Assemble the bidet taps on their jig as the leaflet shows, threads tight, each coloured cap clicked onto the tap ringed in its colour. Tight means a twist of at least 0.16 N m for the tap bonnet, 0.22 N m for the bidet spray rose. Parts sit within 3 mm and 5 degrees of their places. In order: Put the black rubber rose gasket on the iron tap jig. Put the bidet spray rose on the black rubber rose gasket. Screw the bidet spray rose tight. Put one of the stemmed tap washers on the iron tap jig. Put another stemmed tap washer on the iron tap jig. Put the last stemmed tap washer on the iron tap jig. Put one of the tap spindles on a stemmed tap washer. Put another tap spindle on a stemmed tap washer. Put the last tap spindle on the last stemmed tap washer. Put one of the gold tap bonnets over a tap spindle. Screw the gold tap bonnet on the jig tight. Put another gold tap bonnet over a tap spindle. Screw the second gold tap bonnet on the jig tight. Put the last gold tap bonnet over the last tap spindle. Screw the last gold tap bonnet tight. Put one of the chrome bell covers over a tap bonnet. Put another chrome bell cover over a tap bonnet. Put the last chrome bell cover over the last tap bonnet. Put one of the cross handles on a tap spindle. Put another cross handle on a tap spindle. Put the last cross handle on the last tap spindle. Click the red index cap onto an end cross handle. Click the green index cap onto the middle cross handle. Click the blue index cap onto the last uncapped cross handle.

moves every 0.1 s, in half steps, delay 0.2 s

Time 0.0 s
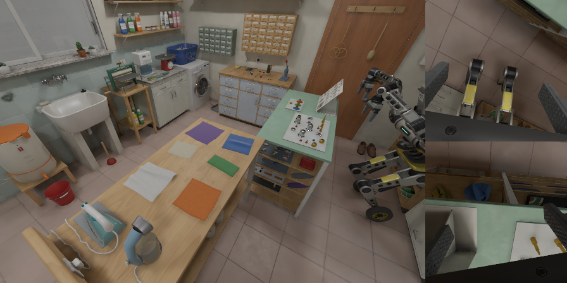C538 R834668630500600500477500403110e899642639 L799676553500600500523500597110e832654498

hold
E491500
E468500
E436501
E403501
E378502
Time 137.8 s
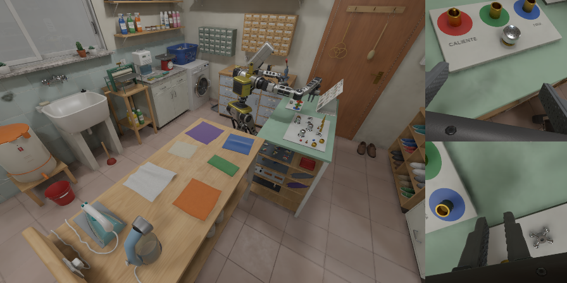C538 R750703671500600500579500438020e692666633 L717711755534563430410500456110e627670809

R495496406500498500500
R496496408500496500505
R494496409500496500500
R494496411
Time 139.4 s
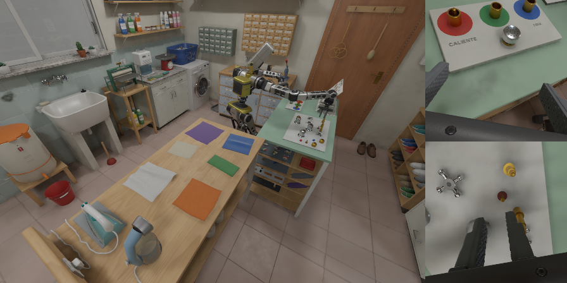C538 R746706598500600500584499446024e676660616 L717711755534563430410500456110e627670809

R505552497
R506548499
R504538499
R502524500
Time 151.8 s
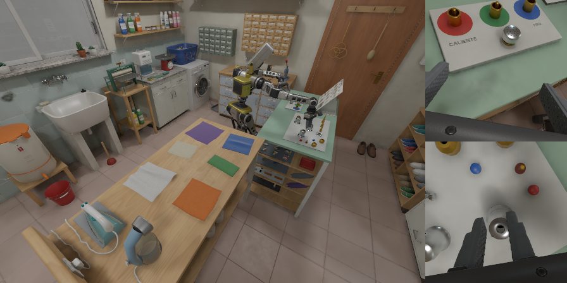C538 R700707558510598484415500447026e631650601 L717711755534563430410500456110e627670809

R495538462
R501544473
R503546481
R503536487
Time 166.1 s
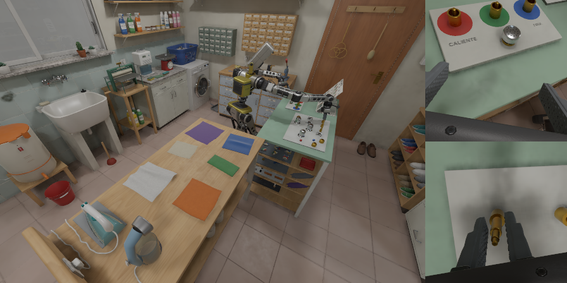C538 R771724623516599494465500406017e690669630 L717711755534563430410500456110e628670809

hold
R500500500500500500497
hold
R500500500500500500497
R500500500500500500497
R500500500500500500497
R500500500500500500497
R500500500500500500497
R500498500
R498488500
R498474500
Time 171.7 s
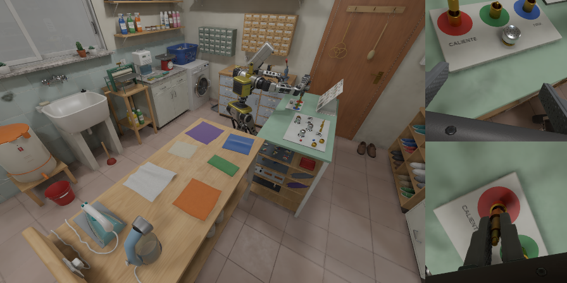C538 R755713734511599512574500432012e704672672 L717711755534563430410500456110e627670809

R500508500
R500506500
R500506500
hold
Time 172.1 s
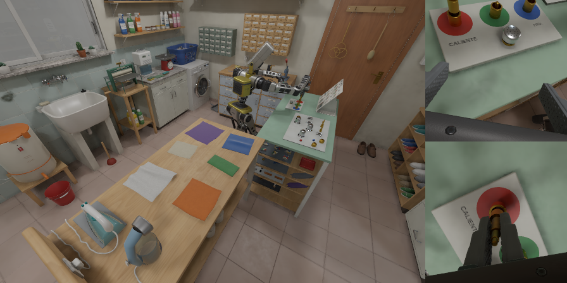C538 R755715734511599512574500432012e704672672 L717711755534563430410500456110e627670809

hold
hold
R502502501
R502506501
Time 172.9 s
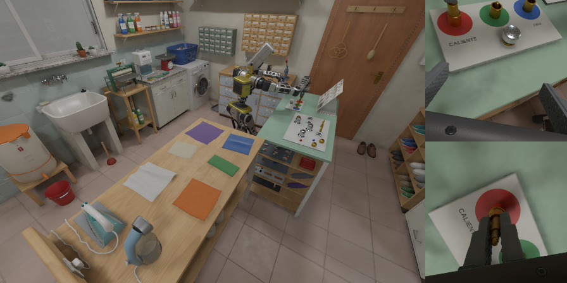C538 R755717734511599512574500433012e704673672 L717711755534563430410500456110e627670809

R500512500
R500510500
R500506500
hold
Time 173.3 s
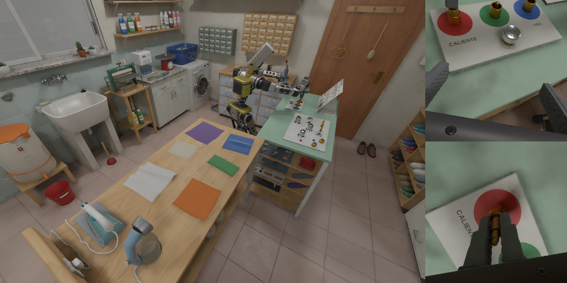C538 R755719734512599512574500432012e704674672 L717711755534563430410500456110e628670809

hold
R500506500500500500515
hold
hold
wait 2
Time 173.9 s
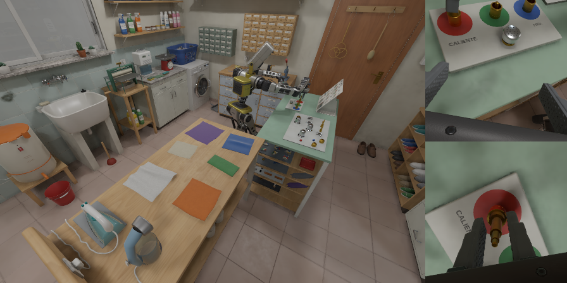C538 R756720734512599512574500432027e704675671 L717711755534563430410500456110e628670809

hold
R502486500
R502470500
R500450500
R500434498
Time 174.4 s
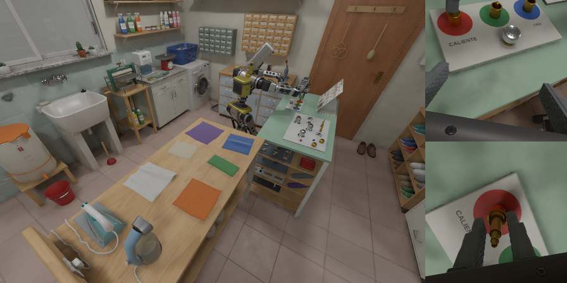C538 R756718734512599512574500432027e704673672 L717711755534563430410500456110e628670809

R499422488500504500500
R495424470500508500500
R488450443500516500500
R482478420500524500504
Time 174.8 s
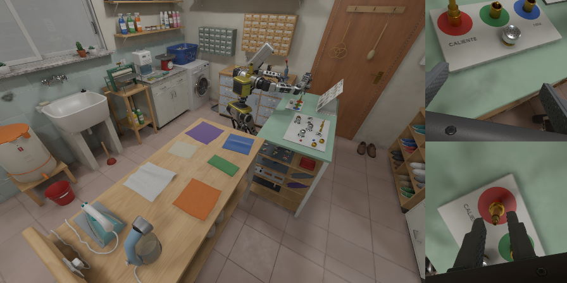C538 R756706733512599512573500432027e704668672 L717711755534563430410500456110e627670809

R481494408500528500500
R481494408500530500500
R480498410499528502500
R480500410499528502500
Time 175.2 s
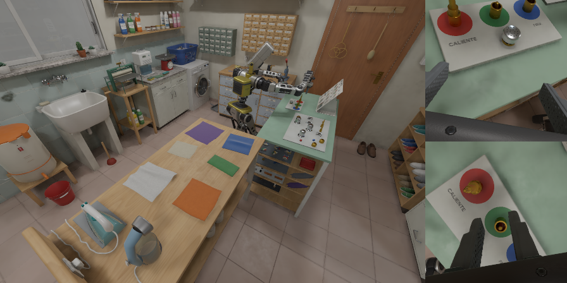C538 R752698714515598510559500419031e701667652 L717711755534563430410500456110e628670809

R479500406500528500500
R480498404500528500500
R482498403500528502500
R484498403500528502500
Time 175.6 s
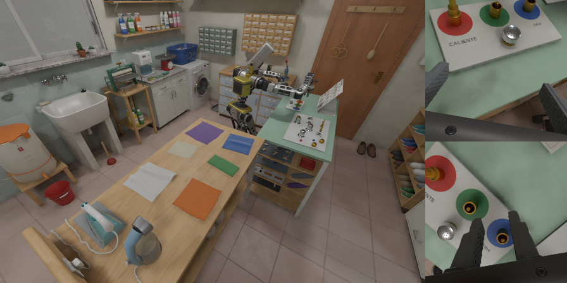C538 R747698694517598507540499408031e694666635 L717711755534563430410500456110e628670809

R488498402500528500500
R492498403500528500500
R499500405500528500500
R503504406498528500500
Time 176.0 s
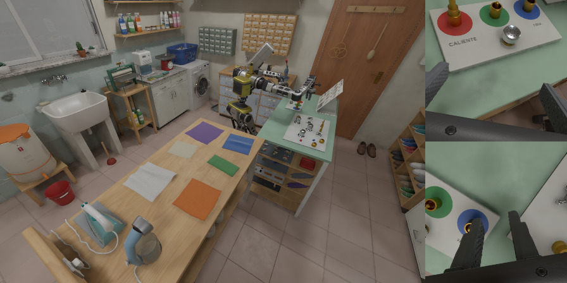C538 R744698675517598504522500402031e685664624 L717711755534563430410500456110e627670809

R509504405499528502500
R515504403500528502500
R519506404500528500500
R522506408500528498505
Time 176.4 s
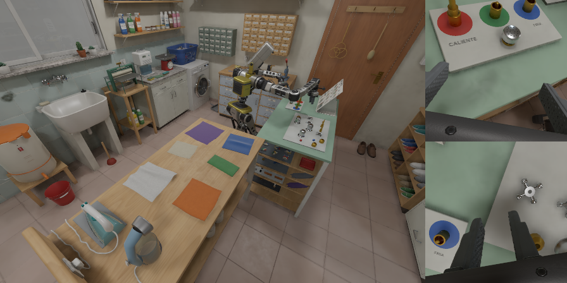C538 R745698652517599500498500400031e675660615 L717711755534563430410500456110e628670809

R525504409500526498500
R527502409498526500497
R531500408498526500500
R531500410500526500500
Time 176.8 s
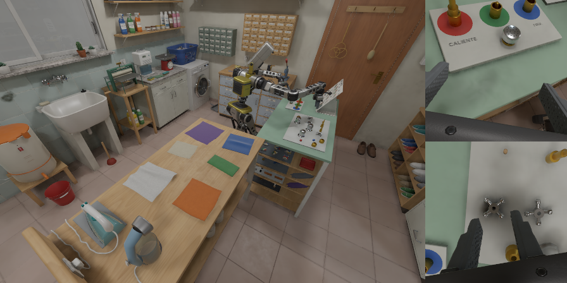C538 R749699634517599497480500402036e673658613 L717711755534563430410500456110e628670809

R530504412500528500500
R527510419500526498500
R520526439498518499500
R513540460498510499500
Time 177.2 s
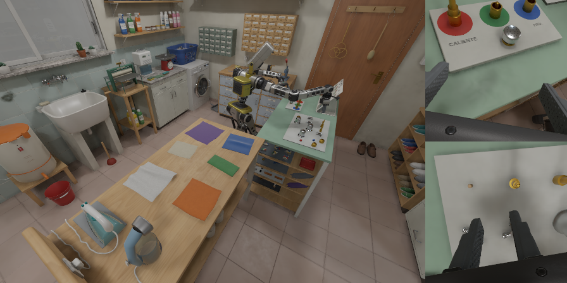C538 R756700611515599494458501409033e678661617 L717711755534563430410500456110e627670809

R505550480498504500500
R502554493
R502556500
R502552501
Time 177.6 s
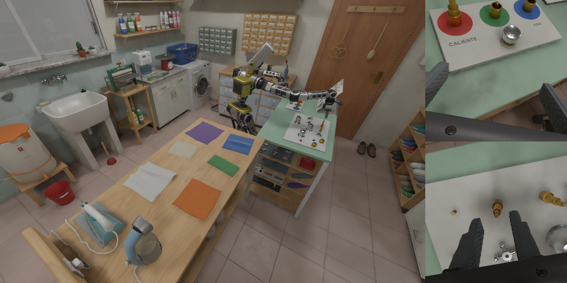C538 R759709604515599492451500413033e680662618 L717711755534563430410500456110e627670809

R500540502
R500526500
R500514498
R500504500
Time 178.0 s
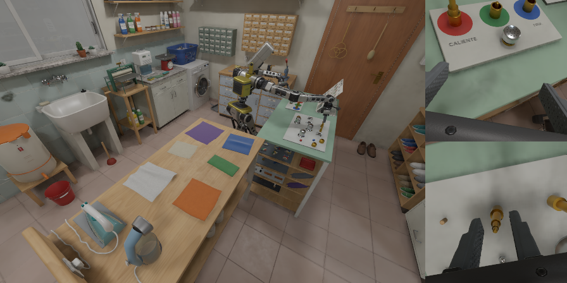C538 R759719604515599491451500413033e679664618 L717711755534563430410500456110e628670809

hold
hold
R500508502500500500495
R500516502
R499518502500500500495
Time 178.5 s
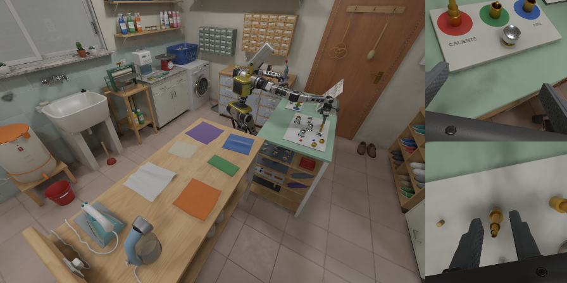C538 R759720604515599492451500413033e679664618 L717711755534563430410500456110e628670809

R500514502500500500494
R500508502
hold
hold
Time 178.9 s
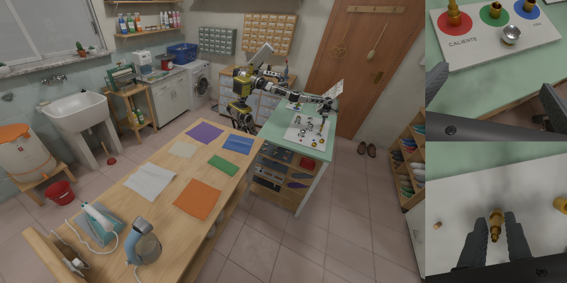C538 R759724604515599492451500413022e680664618 L717711755534563430410500456110e628670809

R500500500500500500495
R500500500
R500500500500500500495
hold
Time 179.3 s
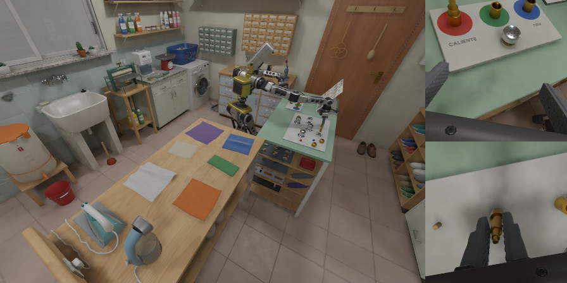C538 R759724604515599492452500413017e680664618 L717711755534563430410500456110e628670809

R500500500500500500497
hold
R500500500500500500497
R500500500500500500497
R500500500500500500497
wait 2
R500486500
R500472500
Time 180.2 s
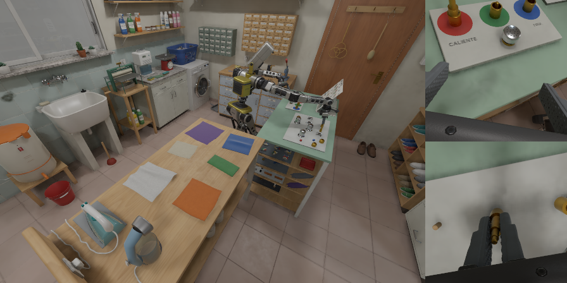C538 R759724604515599492452500413012e679664618 L717711755534563430410500456110e628670809

R499450502
R496436509
R488440534500490500500
R480454561500480500500
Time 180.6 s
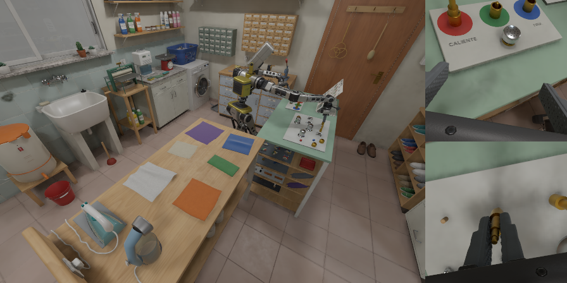C538 R759714605515599492452500412012e679663618 L717711755534563430410500456110e628670809

R475474581500476500500
R473488589500474500500
R471494592500472500500
R471494592502472501500
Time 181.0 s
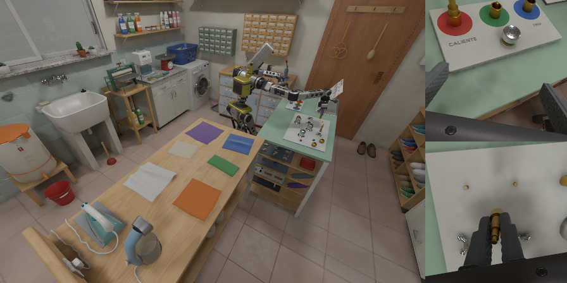C538 R754708619516598493465499406012e675659614 L717711755534563430410500456110e628670809

R471496590502472501500
R470496588500472500500
R473496591500472500500
R479494596502472501500
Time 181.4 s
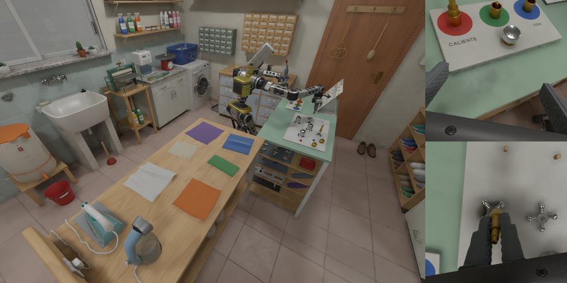C538 R748706638517598497485499401012e672658613 L717711755534563430410500456110e628670809

R481494597502472501500
R483496597500474500500
R488496594500474500500
R492496593500476500500
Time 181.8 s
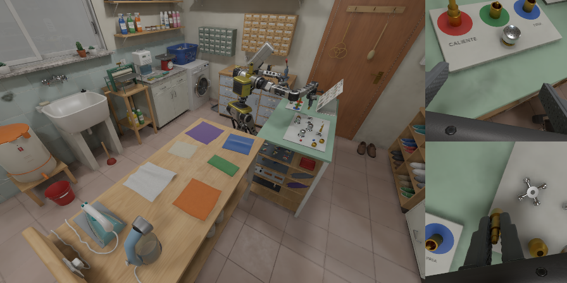C538 R743705659517599501507500400012e676660615 L717711755534563430410500456110e628670809

R497496594500476500500
R499496595500476500500e546522552
R501498597500476502500e546518559
R505500596502476500500
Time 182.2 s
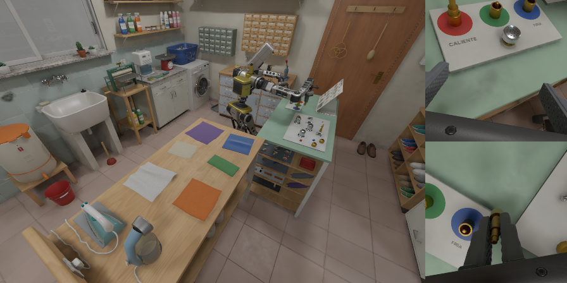C538 R742704680517598504525499403012e685666624 L717711755534563430410500456110e628670809

R505500594502476500500
R504500592500476500500
R503504580500478500500
R503512563500482500500
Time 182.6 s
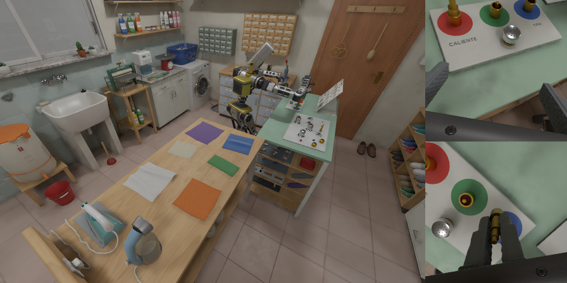C538 R743704703515599507545500410012e696671642 L717711755534563430410500456110e628669809

R501522539
R501532520
R502532508
R502526501
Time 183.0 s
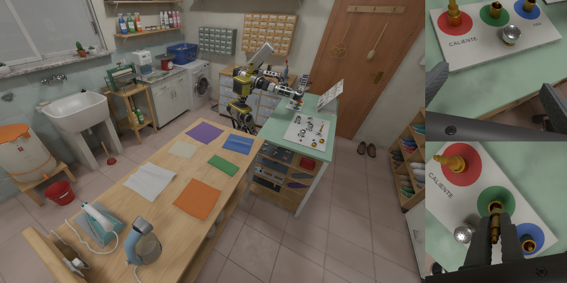C538 R743709713514599508552500414012e699674649 L717711755534563430410500456110e628669809

R500514498
hold
hold
R500500500500498500500
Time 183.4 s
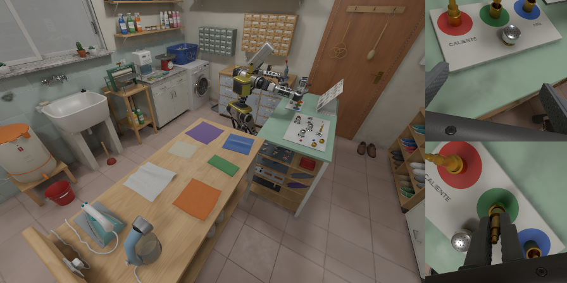C538 R743713713515599508551500414012e699675648 L717711755534563430410500456110e628669809

hold
hold
R498500500
R496504501
R496508501
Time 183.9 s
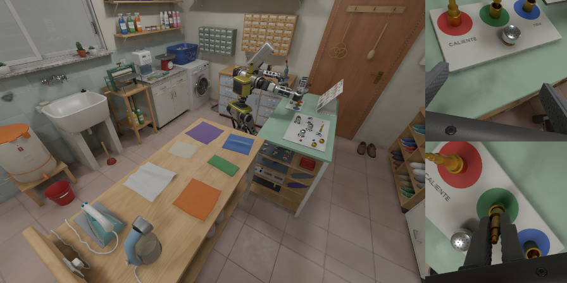C538 R743713713514599509552500415012e699675648 L717711755534563430410500456110e628669809

R498510500
R500510500
R500508500
hold
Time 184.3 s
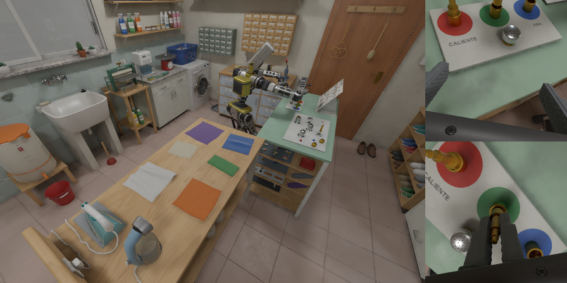C538 R743715713515599509552500415012e698676648 L717711755534563430410500456110e628669809

hold
hold
R500502500
R500506500
R500510500
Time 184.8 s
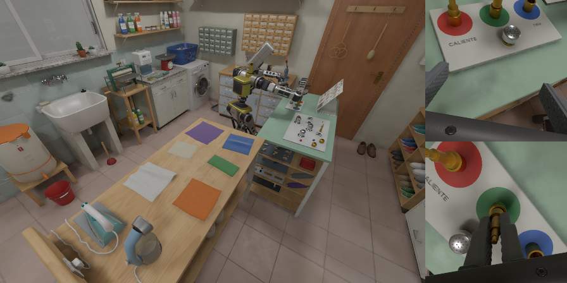C538 R743716713514599509552500415012e698676648 L717711755534563430410500456110e628669809

R500510500
R500510500
R498510499
R498510499
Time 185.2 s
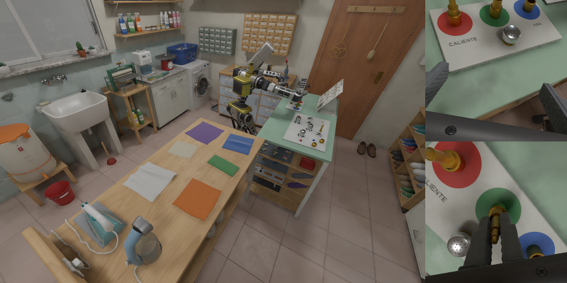C538 R743718713515599509552500415012e698677648 L717711755534563430410500456110e628669809

R498508500
R499506502
hold
hold
R499504502500500500515
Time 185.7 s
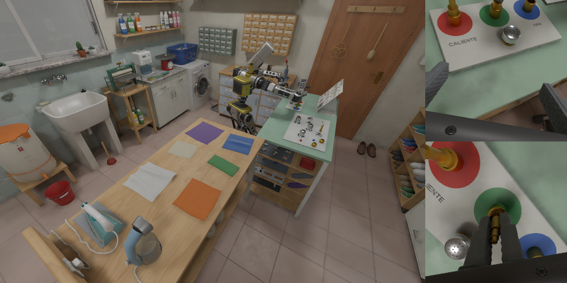C538 R743719713515599508552499415012e698677647 L717711755534563430410500456110e628669809

hold
R500504500
hold
hold
hold
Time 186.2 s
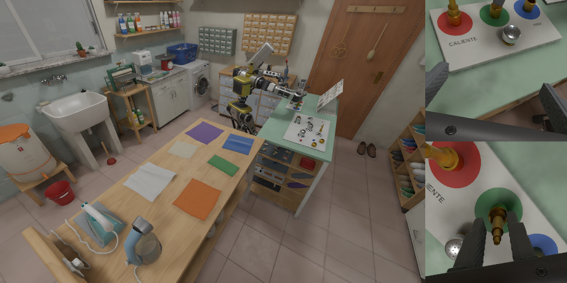C538 R743720713515599508552499415027e698677647 L717711755534563430410500456110e628669809

R500488500
R502472500
R502452501
R502438500
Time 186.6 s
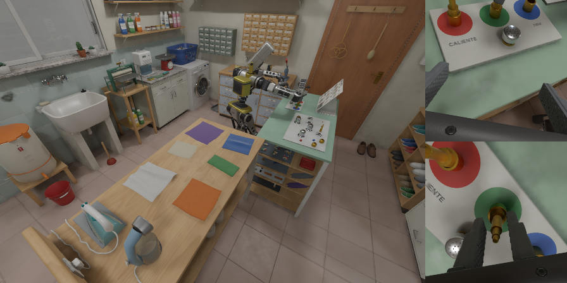C538 R743718713515599508552499415027e698677647 L717711755534563430410500456110e628669809

R500424490500502500500
R500422473500506500500
R499446445500514500500
R498478418500524502504
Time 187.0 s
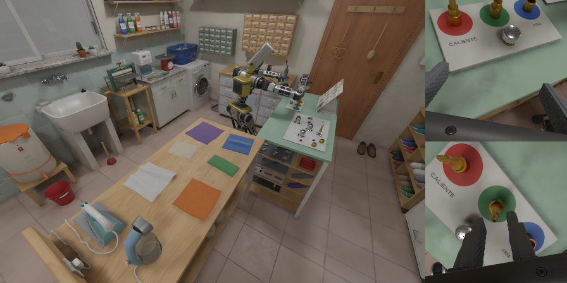C538 R743701711515598508550499414027e699671648 L717711755534563430410500456110e628669809

R503496404500526502500
R507498403500526500500
R503498404500526500500
R501496405500526500500
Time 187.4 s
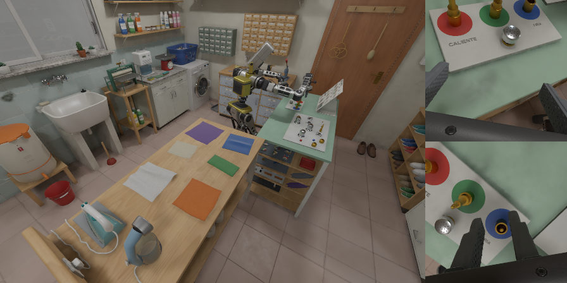C538 R743698691516598506534500406031e693668634 L717711755534563430410500456110e628669809

R502498407500526500500
R503500406498526500500
R505502406498526500503
R505502404500524500500
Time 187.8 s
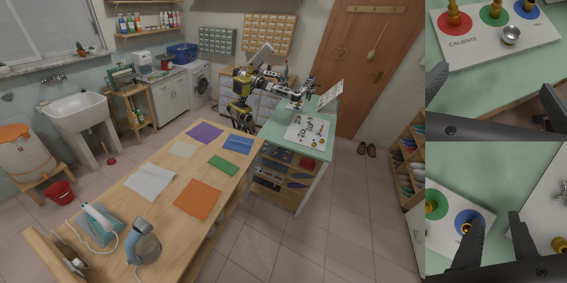C538 R744698673517598503517500401031e686665624 L717711755534563430410500456110e628669809

R502502403500524500496
R502502403500526500497e462482470
R503500406500526500500
R503502404500526500500
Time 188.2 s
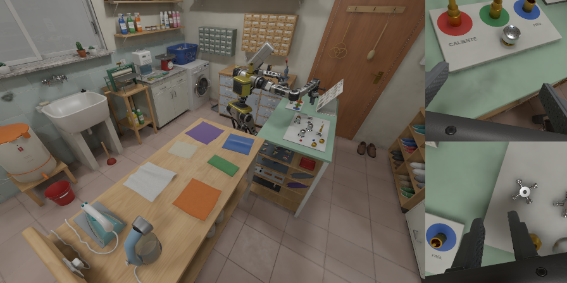C538 R744698652517598499498500400030e676659615 L717711755534563430410500456110e628669809

R503502406500526500500
R505502406500526500500
R506502408500524500500
R503500406498524500505e488500493
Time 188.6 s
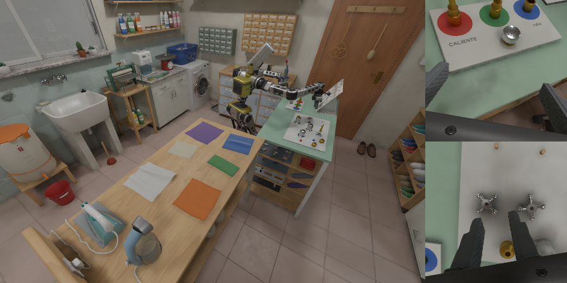C538 R745699631517599497478500403031e669656611 L717711755534563430410500456110e627670809

R502498407498526500500
R502498409500526500500
R503500404500526500497
R505500406498526499500
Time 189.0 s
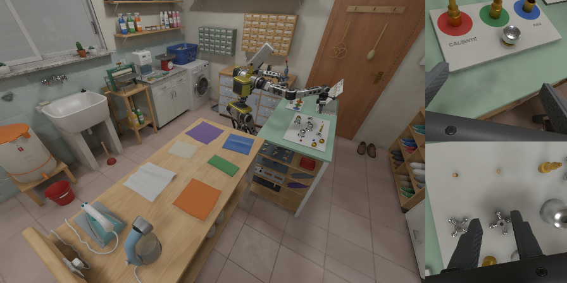C538 R746699608515599493457500410036e666655609 L717711755534563430410500456110e627670809

R505506412498526500500
R505514422500524500500
R503530446500514500500
R501544469498506499500
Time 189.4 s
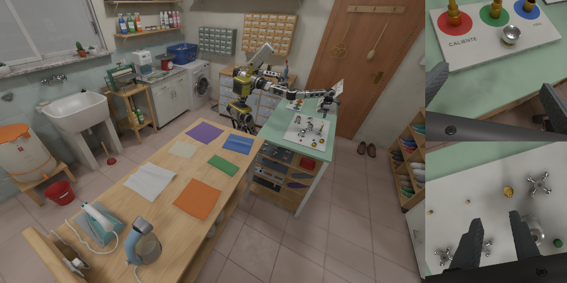C538 R747700588514599491440501420033e670656612 L717711755534563430410500456110e628670809

R501552487
R501554498
R502554501
R502550501
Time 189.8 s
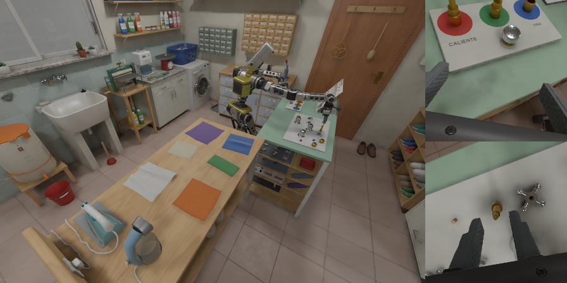C538 R747709584514598489438500421033e671657612 L717711755534563430410500456110e628670809

R502540501
R500526500
hold
R500502500
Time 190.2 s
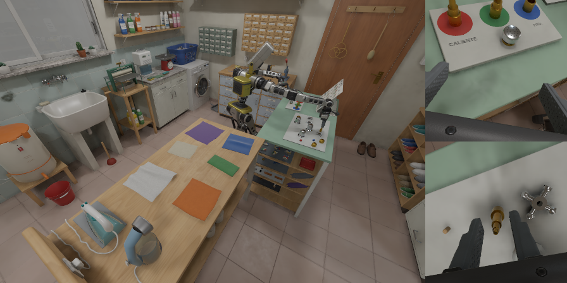C538 R747720585514598489438500421033e671658612 L717711755534563430410500456110e627670809

hold
hold
R500508500500500500495
R498514500
R498516500500500500495
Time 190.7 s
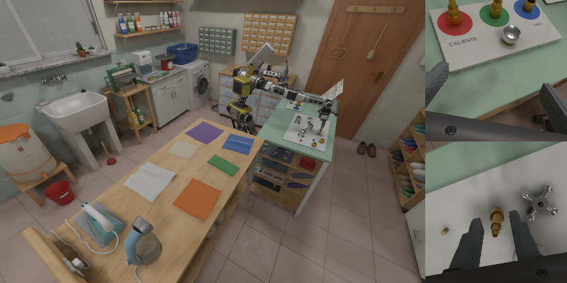C538 R747720584514598489438500421031e671658612 L717711755534563430410500456110e628670809

R500512498
R500508500
hold
R500500500
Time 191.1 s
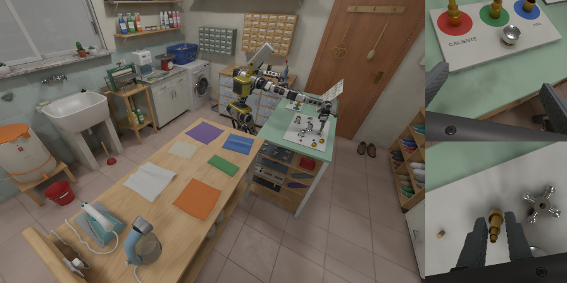C538 R747723584514598489438500421023e672658612 L717711755534563430410500456110e628670809

R500500500500500500495
hold
R500500500500500500495
hold
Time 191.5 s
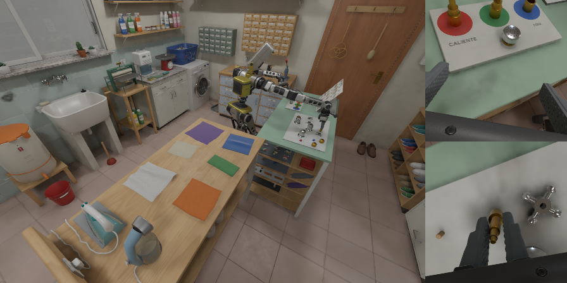C538 R747724584514598489438500421018e672658612 L717711755534563430410500456110e628670809

R500500500500500500497
hold
R500500500500500500497
hold
